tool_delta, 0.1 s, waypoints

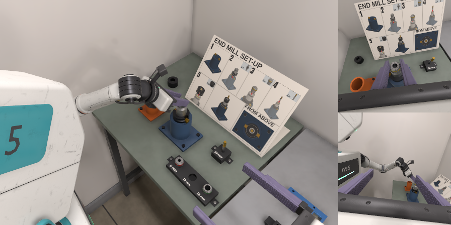R 102 500 230, -65 7 76, 76 1 65, 128. L 36 718 671, 58 68 46, 62 0 -78, 31. Camera 918, -1 76 65, 100 1 0

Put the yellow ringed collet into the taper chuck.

R500500500 L496501504499501500490
